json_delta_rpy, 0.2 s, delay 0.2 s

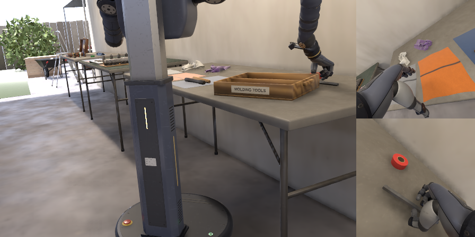R 389 -614 808, 0 0 -100, 73 -69 0, 14, tips 17 26 106, 17 68 107, 6 44 74, -10 40 66, -21 39 59. L 671 350 1022, 0 0 -100, -86 50 0, 96, tips 15 12 123, 21 -106 124, 4 -106 125, -13 -107 122, -28 -104 102. Base. Camera -1280 -552 1086, 90 35 -25, 34 -94 -8

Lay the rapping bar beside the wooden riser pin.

{"right": {"position": {"x": 0.0, "y": 0.0, "z": -1.1}, "grip": 0.16}}
